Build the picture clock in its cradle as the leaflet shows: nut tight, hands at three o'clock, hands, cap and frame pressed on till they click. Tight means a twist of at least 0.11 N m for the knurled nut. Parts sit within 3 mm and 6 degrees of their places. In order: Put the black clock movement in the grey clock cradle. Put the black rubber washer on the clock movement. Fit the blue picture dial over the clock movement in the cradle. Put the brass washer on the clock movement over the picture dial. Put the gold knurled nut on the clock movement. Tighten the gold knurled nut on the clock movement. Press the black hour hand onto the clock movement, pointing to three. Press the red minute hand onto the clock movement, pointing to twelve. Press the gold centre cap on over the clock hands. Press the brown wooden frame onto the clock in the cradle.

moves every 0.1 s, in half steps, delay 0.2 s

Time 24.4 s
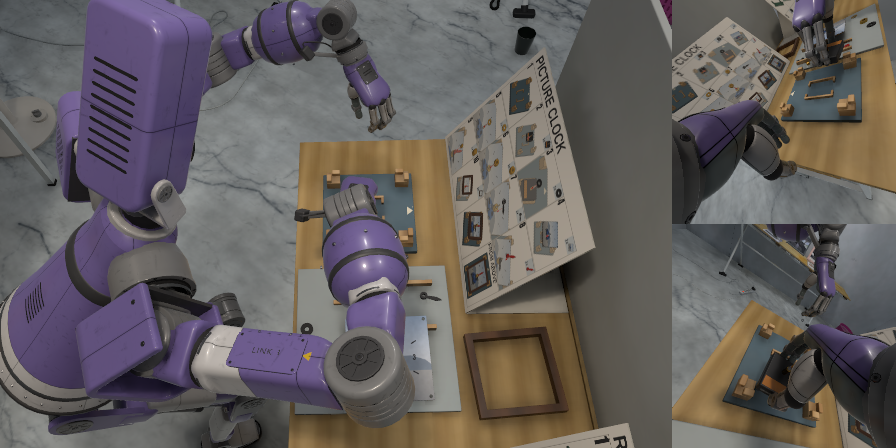C560 R498737391500600500519500598057t515512625i524584626m506584625r490543556e503670294 L505738452500600500435500576030t515476624i521431626m504431625r488430622e423715473

R506500510500538500500
R505500511500538500500
R504500509500538500500e501488534
R506500508500538500500e500488537
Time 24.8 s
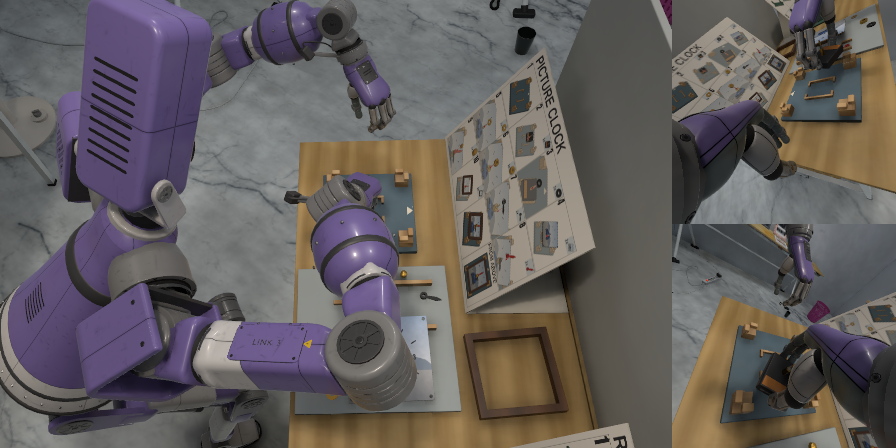C560 R499737393500600500546500589057t515512625i524584626m506584625r490543556e503668299 L505738452500600500435500576030t515476624i521431626m504431625r488430622e423715473

R506500510500538500500e500488537
R505500511500538500500
R504500509500538500500
R504500509500538500500
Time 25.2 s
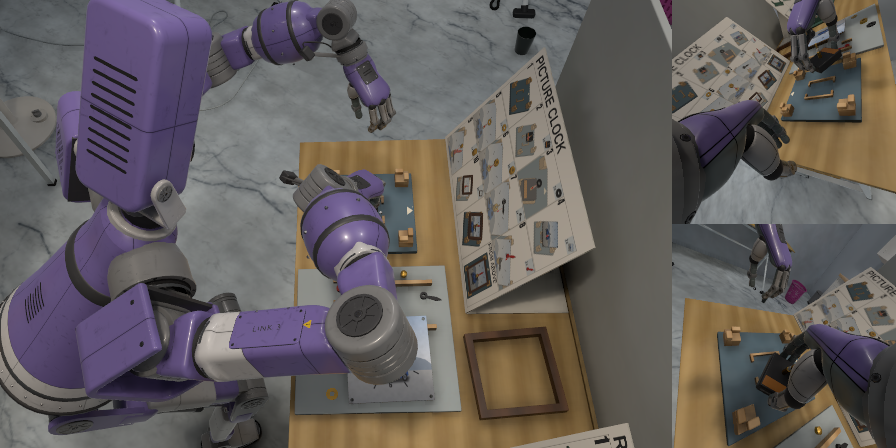C560 R500737395500600500569500572057t515512625i524584626m506584625r490543556e504666306 L505738452500600500435500576030t515476624i521431626m504431625r488430622e423715473

R504500509500538500500
R503500507500538500500t502518497m499491499
R503500507500536500500e492490544
R506500508500534500500
